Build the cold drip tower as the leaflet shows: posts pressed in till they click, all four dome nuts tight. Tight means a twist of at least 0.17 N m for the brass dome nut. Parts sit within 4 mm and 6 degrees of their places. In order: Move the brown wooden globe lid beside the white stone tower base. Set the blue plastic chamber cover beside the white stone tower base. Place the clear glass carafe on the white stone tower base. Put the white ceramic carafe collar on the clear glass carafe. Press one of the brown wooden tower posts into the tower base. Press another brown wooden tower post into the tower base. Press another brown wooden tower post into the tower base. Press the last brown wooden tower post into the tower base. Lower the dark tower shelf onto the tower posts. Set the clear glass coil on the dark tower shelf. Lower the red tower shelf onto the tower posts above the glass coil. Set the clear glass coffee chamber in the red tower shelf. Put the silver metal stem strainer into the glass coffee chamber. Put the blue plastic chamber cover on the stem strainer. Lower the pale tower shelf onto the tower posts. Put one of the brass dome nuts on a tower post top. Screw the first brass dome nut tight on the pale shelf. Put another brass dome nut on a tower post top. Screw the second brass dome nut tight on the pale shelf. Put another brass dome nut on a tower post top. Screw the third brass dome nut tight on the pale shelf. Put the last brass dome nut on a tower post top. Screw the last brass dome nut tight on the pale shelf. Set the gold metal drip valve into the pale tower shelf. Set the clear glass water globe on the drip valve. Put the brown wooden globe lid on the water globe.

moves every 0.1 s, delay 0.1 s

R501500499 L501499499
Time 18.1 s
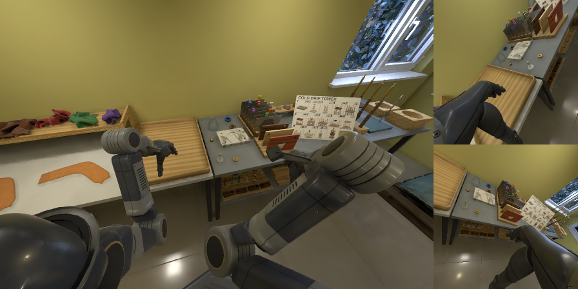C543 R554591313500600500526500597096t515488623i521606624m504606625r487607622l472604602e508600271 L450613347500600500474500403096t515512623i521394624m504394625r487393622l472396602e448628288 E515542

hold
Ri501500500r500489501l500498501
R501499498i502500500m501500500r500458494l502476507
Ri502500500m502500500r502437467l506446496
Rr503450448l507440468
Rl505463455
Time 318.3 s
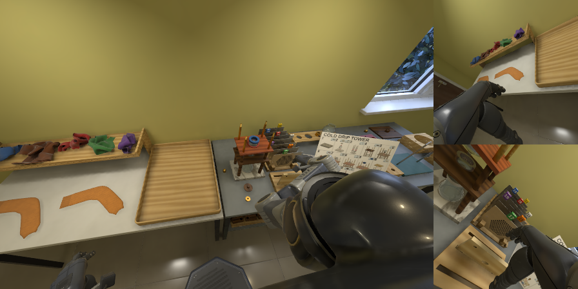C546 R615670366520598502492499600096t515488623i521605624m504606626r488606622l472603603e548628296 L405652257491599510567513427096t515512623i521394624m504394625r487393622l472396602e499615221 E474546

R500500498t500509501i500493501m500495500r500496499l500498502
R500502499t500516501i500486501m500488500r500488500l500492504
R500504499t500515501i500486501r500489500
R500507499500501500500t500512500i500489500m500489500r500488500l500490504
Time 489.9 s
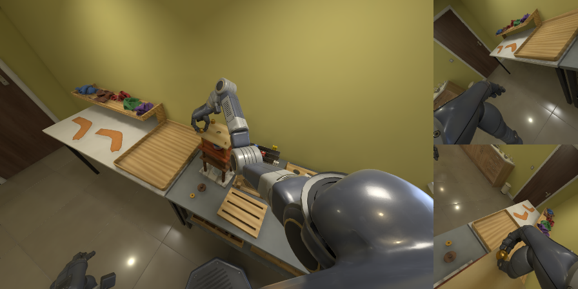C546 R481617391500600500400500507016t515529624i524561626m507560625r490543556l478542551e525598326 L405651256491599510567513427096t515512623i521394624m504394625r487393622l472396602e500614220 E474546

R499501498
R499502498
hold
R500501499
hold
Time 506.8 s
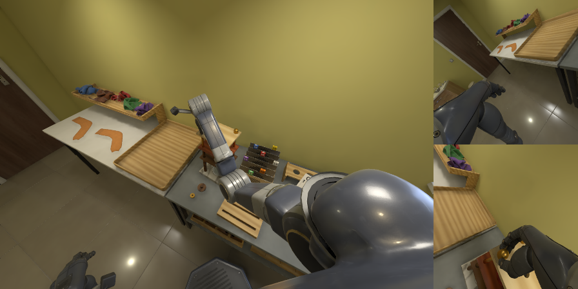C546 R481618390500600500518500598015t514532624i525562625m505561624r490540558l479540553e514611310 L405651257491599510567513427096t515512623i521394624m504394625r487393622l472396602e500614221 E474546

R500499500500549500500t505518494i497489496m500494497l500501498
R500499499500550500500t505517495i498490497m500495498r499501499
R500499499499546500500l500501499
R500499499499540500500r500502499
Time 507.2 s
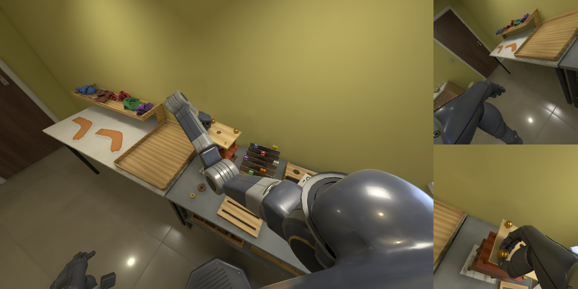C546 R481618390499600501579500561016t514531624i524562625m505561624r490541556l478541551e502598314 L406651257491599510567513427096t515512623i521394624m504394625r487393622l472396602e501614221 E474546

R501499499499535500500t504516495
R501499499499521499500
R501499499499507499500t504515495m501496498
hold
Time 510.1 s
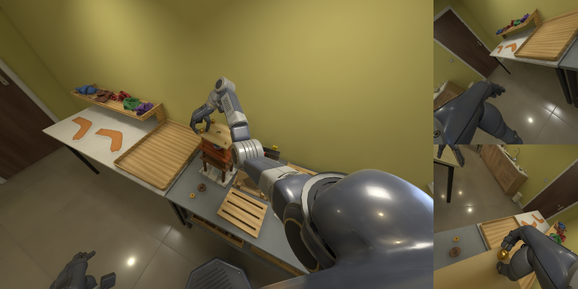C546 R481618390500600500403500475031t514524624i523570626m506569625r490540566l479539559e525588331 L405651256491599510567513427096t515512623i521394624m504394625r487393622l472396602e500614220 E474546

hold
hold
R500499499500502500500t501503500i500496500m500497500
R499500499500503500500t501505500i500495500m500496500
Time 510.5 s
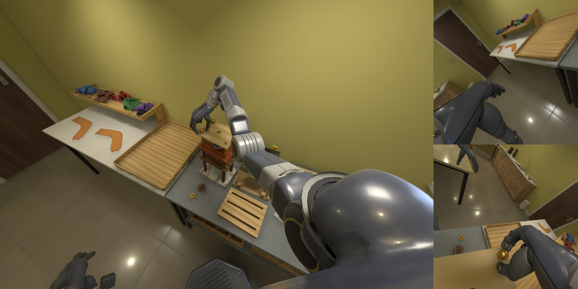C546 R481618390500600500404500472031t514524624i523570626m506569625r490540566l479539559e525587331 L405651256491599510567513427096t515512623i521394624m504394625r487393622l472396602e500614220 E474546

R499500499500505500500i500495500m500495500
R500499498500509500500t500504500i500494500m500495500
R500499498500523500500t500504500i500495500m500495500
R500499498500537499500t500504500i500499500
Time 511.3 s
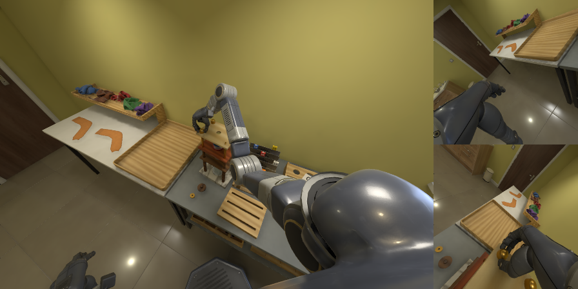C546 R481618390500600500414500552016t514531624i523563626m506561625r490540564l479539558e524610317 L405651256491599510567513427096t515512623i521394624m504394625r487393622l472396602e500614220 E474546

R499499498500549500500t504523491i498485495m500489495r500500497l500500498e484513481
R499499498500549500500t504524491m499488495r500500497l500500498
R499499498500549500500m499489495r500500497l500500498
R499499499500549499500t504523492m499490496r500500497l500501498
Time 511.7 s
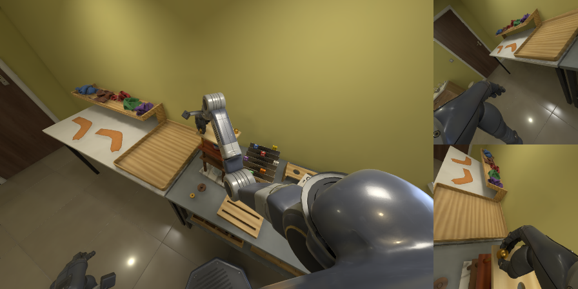C546 R482618390499600500473500596015t514532624i524563625m506560624r490540561l479540555e517613310 L405651256491599510567513427096t515512623i521394624m504394625r487393622l472396602e500614221 E474546

R499499499500549499500t504522493i498487496l500501498
R499499499500550499500t504521493i498488496m500492497r500501497l500501498
R499499499500550499500t504519493m500493497l500501498
R499499500500549499500t504518494i498490497m500494498l500501498
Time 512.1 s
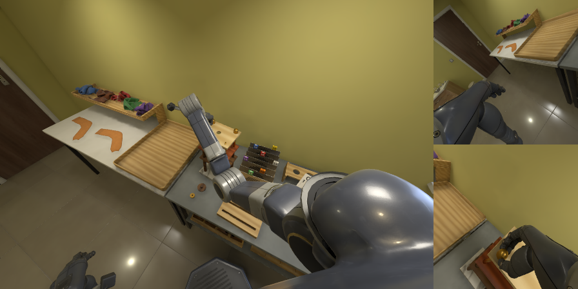C546 R481618390499600500546500589015t514531624i524562625m506560624r490541557l478541553e507606312 L405651257491599510567513427096t515512623i521394624m504394625r487393622l472396602e500614221 E474546

R499499500500545500500t504516495r499501499
R500499500500540500500i498491497
R500499500499534500500r499502499
R500499500499520500500t505516495m500494498
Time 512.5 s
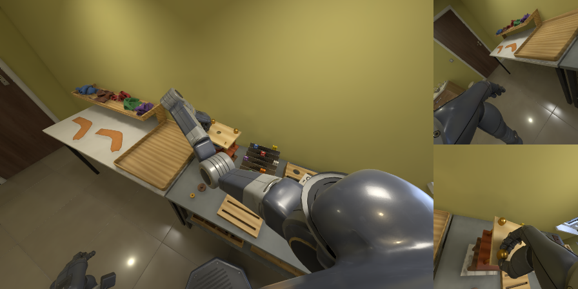C546 R481618390500600501591500542016t514531624i524562625m506560625r490542556l478542551e498589317 L405651257491599510567513427096t515512623i521394624m504394625r487393622l472396602e501614221 E474546

hold
hold
R501499499500500500500
hold
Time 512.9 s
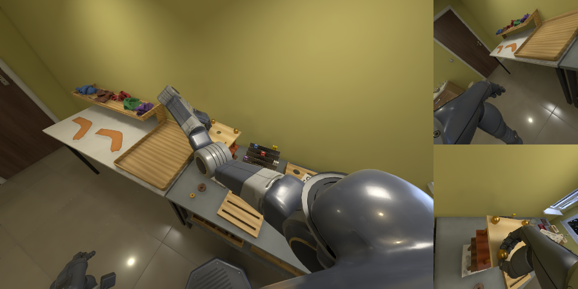C546 R481618390500600501595500531016t514531624i523562625m506560625r490543556l478542551e498587318 L405651257491599510567513427096t515512623i521394624m504394625r487393622l472396602e500614221 E474546

hold
hold
hold
R500499500499498500500t503509498i499495499m500497499
R500499500499493500500t500501500i500499500m500499500
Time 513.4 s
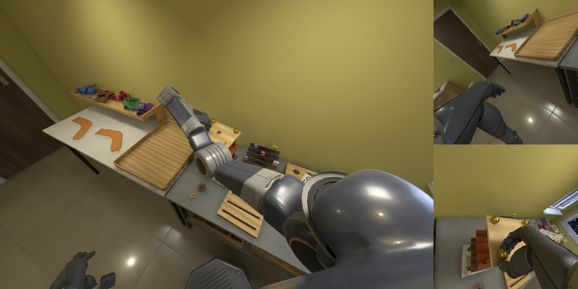C546 R481618390500600501595500532016t515530624i523562626m506560625r490543556l478542551e498587318 L405651257491599510567513427096t515512623i521394624m504394625r487393622l472396602e500614221 E474546

R500499500499480500500t500499500i500501500m500501500
R500499500499468500500t500498500i500502500m500503500
R501500499499460500500t500497500i500504500m500504500
R501499499500455500500t500494500i500506500m500507500r500499502l500499501
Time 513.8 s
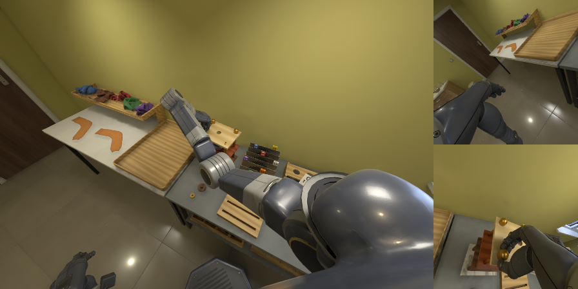C546 R481618390500600500573500569022t515527624i523565626m506564625r490543556l478542551e503600313 L406651256492599510567513427096t515512623i521394624m504394625r487393622l472396602e501614220 E474546

R501499499500451500500m500507500r500498504l501498503
R501499499500450500500t500498500r500499503l501498505
R501499499500450500500m500502500r500499506l500499503
R501499499500450500500l500500502
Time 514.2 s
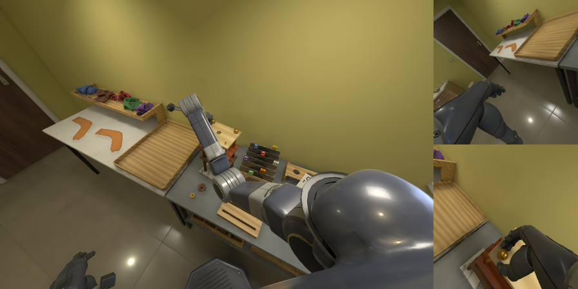C546 R481618390501600500505500600032t514523624i524570626m506570625r490541560l478539555e513612310 L406651257491599510567513427096t515512623i521394624m504394625r487393622l472396602e500614221 E474546

R500499500500450501500r500500504l500500502
R500499500500450501500r500500502
R500499499500450501500r500500502l501500502
R500499499500450500500
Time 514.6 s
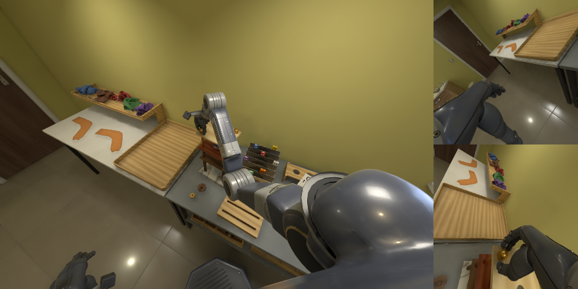C546 R481618390501600500434500576032t515524624i524570626m506570625r490541565l478539557e521612313 L405651257491599510567513427096t515512623i521394624m504394625r487393622l472396602e500614221 E474546

R501499499500450500500l501500502
R500498499499450501500
R500498499499452501500r500499501
R500498499499456500500
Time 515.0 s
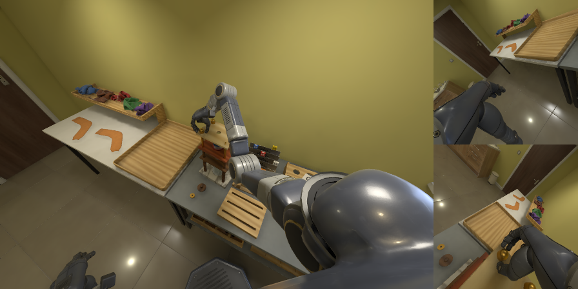C546 R481618390500600501401500510032t515524624i524570626m506570625r490540566l479539559e525600325 L405651256491599510567513427096t515512623i521394624m504394625r487393622l472396602e500614220 E474546

R500499498499461500500
R500498498500476501500
R500498497500491501500
hold
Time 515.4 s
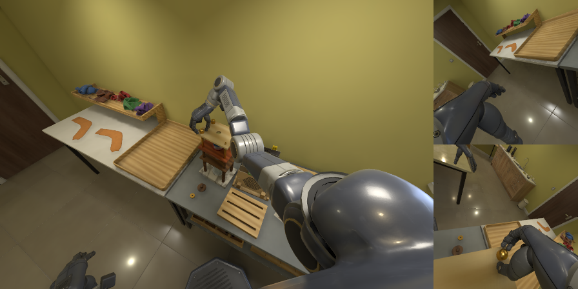C546 R481618390500600500404500472032t515524624i524570626m506570625r490540566l479539559e525587331 L406651256491599510567513427096t515512623i521394624m504394625r487393622l472396602e501614220 E474546

hold
R501499499501502499500t500504500i500495500m501497500
R500500500501503499500t500505500i500493500m501495500
R500500499500504500500t500505500i500493499m500495500
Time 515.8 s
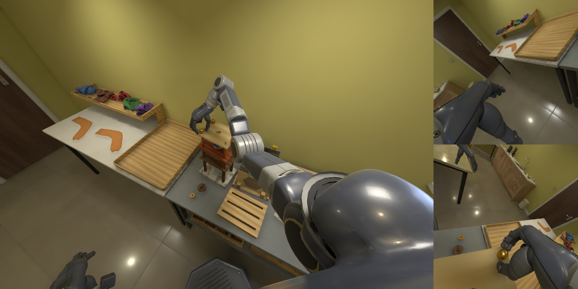C546 R481618390500600500403500474025t515527624i524566626m507568625r490540566l479539559e525588331 L405651256491599510567513427096t515512623i521394624m504394625r487393622l472396602e500614220 E474546

R500499498500508500500t500505500i500494499m500495500
R500499498500522500500t500504500i500498500m500495500
R500499498500536500500t501503499i500497499m500499499
R501500498500544500500t502514496i499493498m499495498r500501498l500500498
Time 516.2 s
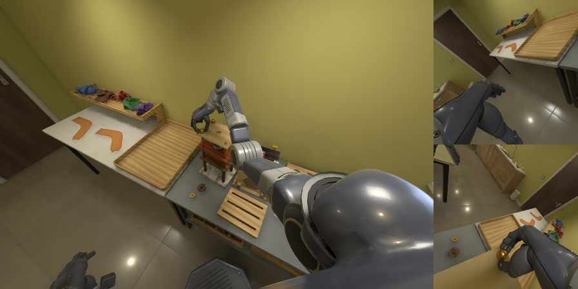C546 R481618390500600500400500506019t514529625i524564626m507563625r490540566l479539559e525598325 L406651256491599510567513427096t515512623i521394624m504394625r487393622l472396602e500614220 E474546

R501500499500547500500t503523492i498488496m499491496r500500497
R500499499501549500500t504525490i497486495m499489495r500500497l501500497
R500499499501549500500i497484495m500489496r500500497
R499499499500549500500t503523491m500490496r500500497l501501498
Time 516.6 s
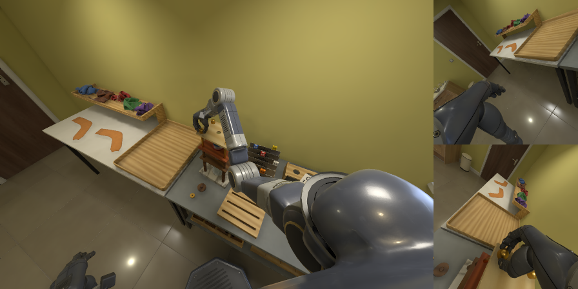C546 R481618390500600501431500572015t515532624i524563625m505561624r490540563l479539556e523612315 L405651257491599510567513427096t515512623i521394624m504394625r487393622l472396602e500614221 E474546

R499499500500550500500i497485495r500500497l500500498
R500499499500550500500t503522492i497487495m500492496r500500497l500500498
R500499499500549500500t503520493i497489496m500494497l500500498
R500499500500549499500t503517495i497490497m500495498r500501497l500501498
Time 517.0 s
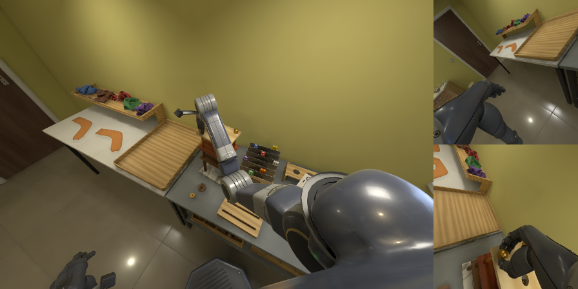C546 R481618390499600500499500600015t514531624i524562625m506561624r490540560l479540554e516613310 L405651257491599510567513427096t515512623i521394624m504394625r487393622l472396602e500614221 E474546

R500499499500549499500l500501498
R500499499500550500500t503516495i498490497m500496498r500501498l500501498
R501499500499550500500r500501498
R501499499499546500500t504515496i498491497l500501499
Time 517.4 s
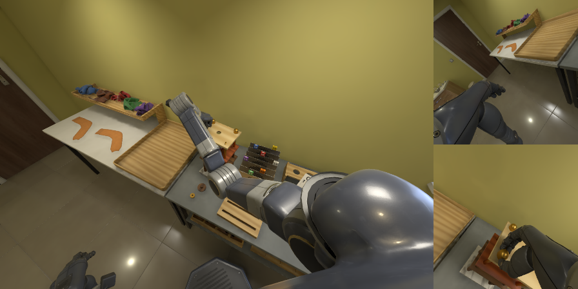C546 R481618390500600501568500573016t513531624i524562626m505561624r490541557l478541551e504602313 L406651257491599510567513427096t515512623i521394624m504394625r487393622l472396602e501614221 E474546

R501499499500540499500i498491497m501496499r500501499
R501499499500535500500r500502499
R501499499500521500500t504516495
R501499499499507500500
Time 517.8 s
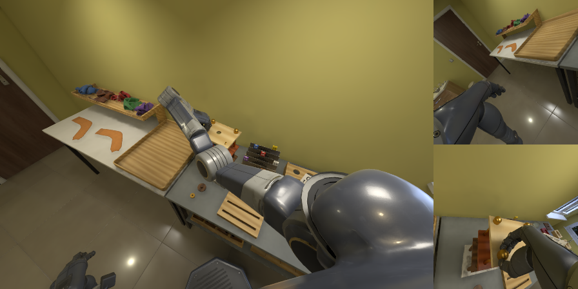C546 R481618390501600501595499533016t513531624i524562626m506561625r490543556l478542551e498587318 L406651257491599510567513427096t515512623i521394624m504394625r487393622l472396602e501614221 E474546

Rt504514496m500496498
hold
Rt503509498i499494498m500498499
R501499499500498500500t501503499i500498499m500499500
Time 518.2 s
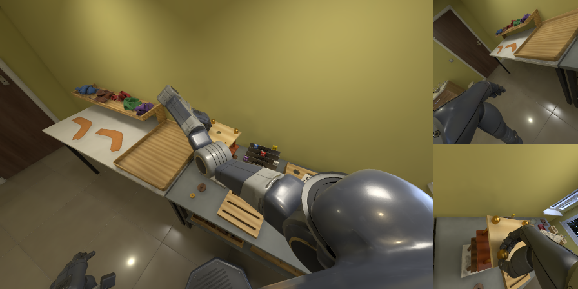C546 R481618390501600500595499532016t514531624i524562626m506561625r490543555l478542551e498586318 L406651256491599510567513427096t515512623i521394624m504394625r487393622l472396602e501614221 E474546

R501499499500494500500t500499500i500501500m500501500
R501499499500482500500t500498500i500502500m500502500
R501500499500468500500t500497500i500503500m500504500
R501500499500460500500t500497500i500505500m500504500
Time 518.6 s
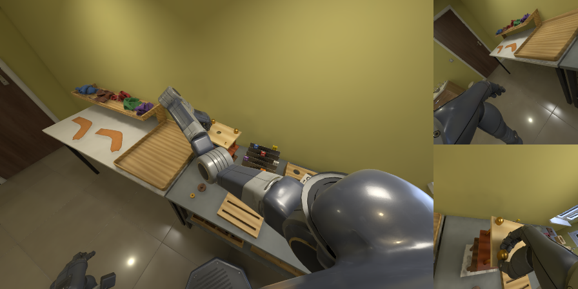C546 R481618390500600501582499557022t514528624i524564626m506564625r490543555l478542551e501596314 L406651256492599510567513427096t515512623i521394624m504394625r487393622l472396602e501614220 E474546

R502500499500456500500t501495500i500506500m500506500r500498504l500498504
R501499499500453500500t501497500r500499503l500499503
R501499499500452500500r500498506l501498506
R501499499500451500500l501500503
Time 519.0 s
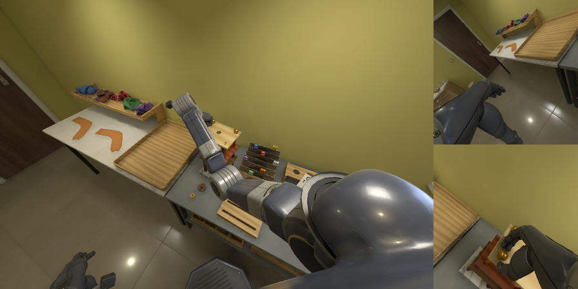C546 R481618390500600500526500597032t514524624i524570626m506570625r490541560l478540555e511610310 L406651256491599510567513427096t515512623i521394624m504394625r487393622l472396602e500614221 E474546

R501500499500451500500l500500503
R501500499500452500500r500500502l500500502
R500499500499452500500r500500502
R500499500499452500500
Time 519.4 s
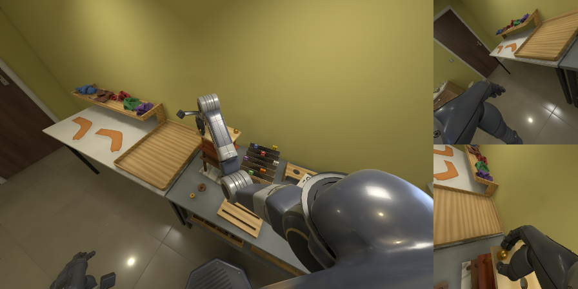C546 R481618390501600500454500589032t514523624i524570626m506570625r490541563l478540558e519613312 L405651257491599510567513427096t515512623i521394624m504394625r487393622l472396602e500614221 E474546

R500499499500452500500r500500502l500500501
R501499499500463501500
R501499499499482501500r500500502
Rl501499501
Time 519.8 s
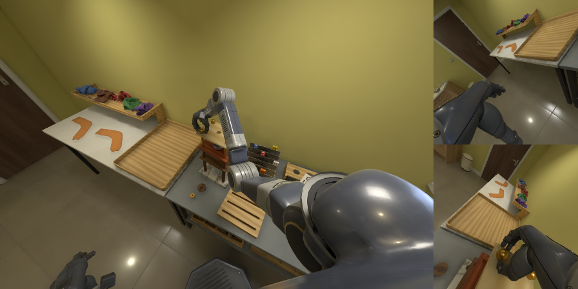C546 R481618390500600501416500554032t514523624i524570626m506570625r490540566l478540559e523608317 L405651256491599510567513427096t515512623i521394624m504394625r487393622l472396602e500614220 E474546

hold
hold
hold
hold
R501500499
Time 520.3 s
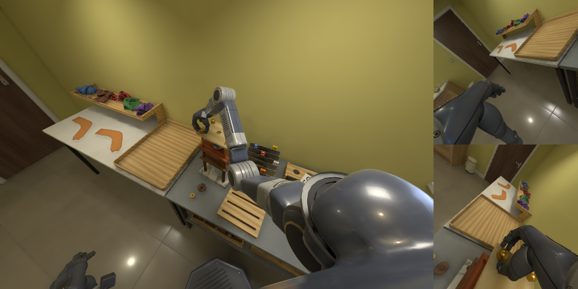C546 R481618390500600500415500553032t514523624i524570626m506570625r490540566l479539560e523608318 L405651256491599510567513427096t515512623i521394624m504394625r487393622l472396602e500614220 E474546

R501500498
R500500498
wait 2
R500499499501501500500t501505500i499495500m500496500
R500499499501502500500i499494500m500490500
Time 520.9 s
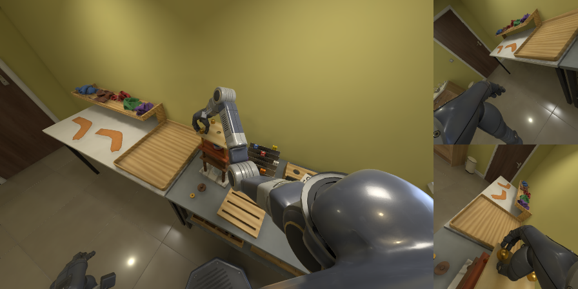C546 R481618390500600500416500554032t514524624i524570626m506570625r490540566l479539560e523609317 L405651256491599510567513427096t515512623i521394624m504394625r487393622l472396602e500614221 E474546

R500499498500504500500t500505500i500494500m500496500
R500499498500509500500t500505500i500494500m500495500
R500499499500524500500t500504500i500499500
R500499498500539500500t500500499i500498499m501500500
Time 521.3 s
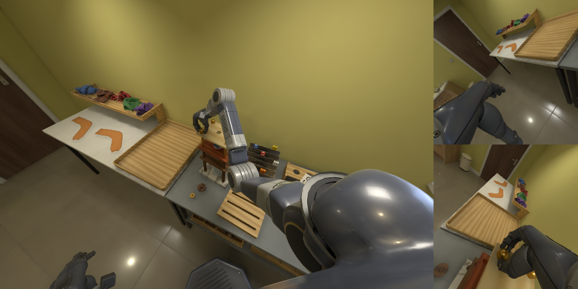C546 R482618390500600500423500564019t515530625i524564626m506563625r490540566l479539560e522611315 L405651256491599510567513427096t515512623i521394624m504394625r487393622l472396602e500614220 E474546

R500499498500546500500t502511497i499493498m500496498r500500498l500500498
R499499498500547500500t503521493i498488496m500491496r500500497l500500497
R499499498501547500500t504527490i497485495m499488494l501500497
R500499499501548499500m499490495r500500497l501500497
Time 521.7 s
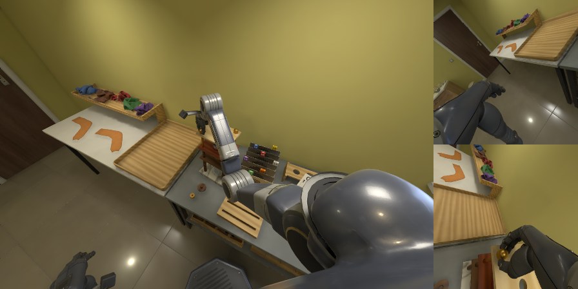C546 R482618390500600500482500598016t513531624i524563625m506561624r491540564l479539558e516613309 L405651257491599510567513427096t515512623i521394624m504394625r487393622l472396602e500614221 E474546

R500499499500548499500t505524491i498487496m499491496r499500497
R500499500500548500500m500493497l500500498
R500499500500548500500t505522492r500500497l500500498
R500499500500547499500t506521493i497488496m500495498l500500498
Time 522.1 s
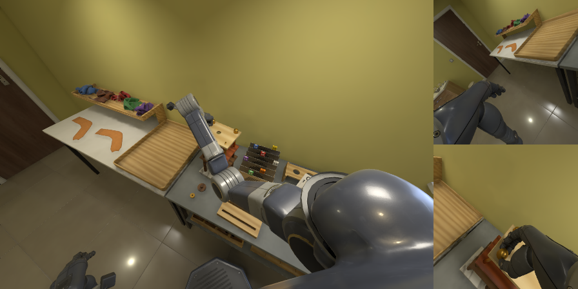C546 R482619390499600500552500585015t513531624i525562625m505559624r490540561l479539555e506605312 L405651257491599510567513427096t515512623i521394624m504394625r487393622l472396602e500614221 E474546

R500499501500544499500t506519493i497490496m500496498r500501497l500501498
R501499501500541500500t506517495i497490497l500501498
R501499500500530500500t506516495i498491497m501497499r500501498
R502499500500513500500t506517495m501496499r500501498l500501499
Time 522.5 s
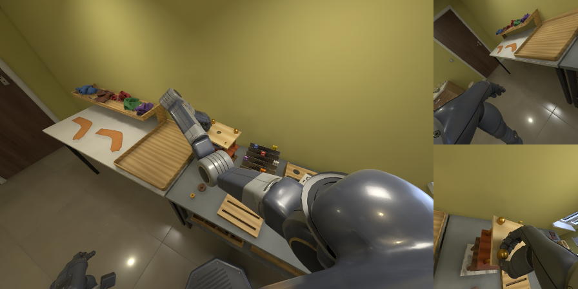C546 R481619390500600501593500538016t513531624i524563625m505560624r490541558l479540552e498588317 L406651257491599510567513427096t515512623i521394624m504394625r487393622l472396602e501614221 E474546

R502499500i498490497
Rt505518494m500495498r499501499l500501499
Rt505517494
R502499500500499500500t502508498i499495499m500498499
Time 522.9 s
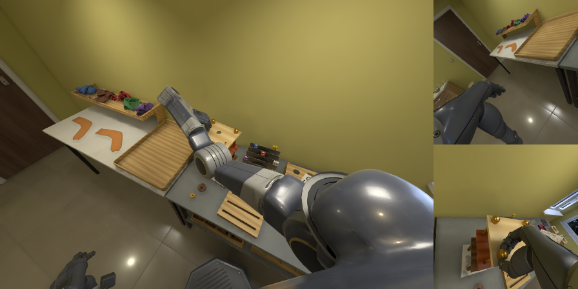C546 R481618390500600501595499532016t514531624i524563625m506560624r490542556l478541551e498587318 L406651257491599510567513427096t515512623i521394624m504394625r487393622l472396602e501614221 E474546

R502499500500497500500t500499500i500500499m501500500r501500500l500500501
R502499500500487500500t500498500i500502500m500502500
R502499501499471500500t500498500i500503500m500503500
R501500500499461500500t500498500i500504500m500504500
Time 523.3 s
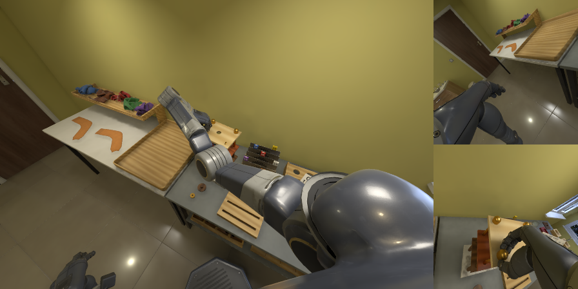C546 R481618390500600501589499546021t514528624i524564625m506562624r491542556l478541552e500595315 L406651257492599510567513427096t515512623i521394624m504394625r487393622l472396602e501614221 E474546

R501500499500456500500t500496500i500505500m500506500r500499502l501499502
R502499498500452500500t501496500m500506501r499499504l501498503
R501499498500450500500t501498500l500499502
R501499499500450500500r500499506l500499505
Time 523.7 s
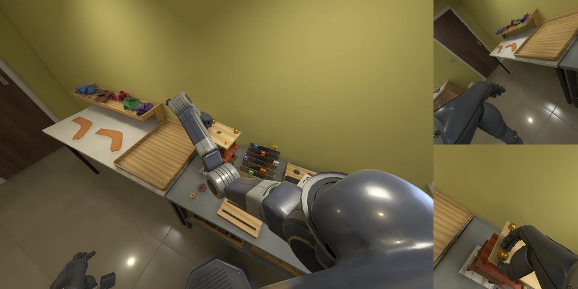C546 R482618390500600500539500592031t515524624i524569625m506569625r490541559l479540554e510610309 L406651256492599510567513427096t515512623i521394624m504394625r487393622l472396602e501614221 E474546

R501499500500450500500
R501500500500450500500r500500504l501500504
R500500500500450500500r500500502
R500499499500450500500r500500502
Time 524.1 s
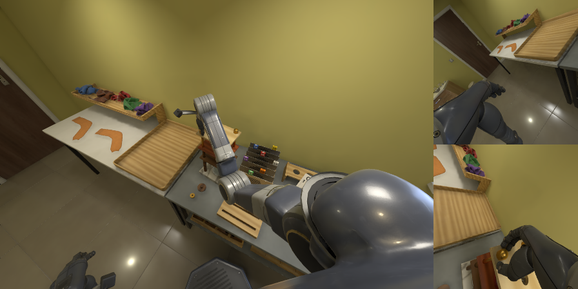C546 R481618390501600501464500593031t515524624i524570625m506569625r490540565l479539559e519613311 L405651257491599510567513427096t515512623i521394624m504394625r487393622l472396602e500614221 E474546

R501499499499450500500
R500499499499450500500
R500499499499450501500
R500499499499451501500
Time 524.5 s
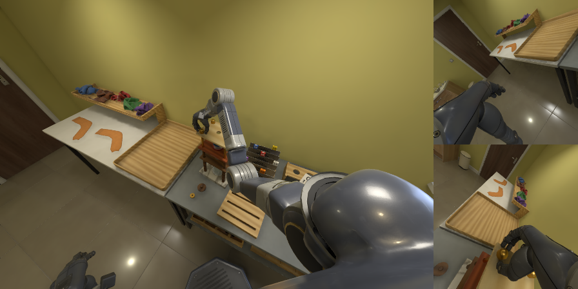C546 R481618390501600501409501542031t515524624i524570625m506569625r490540566l479539559e524605321 L405651257491599510567513427096t515512623i521394624m504394625r487393622l472396602e500614221 E474546

R500499499499454500500
R500499498500458500500
R500499497500471501500
R500499497500488500500
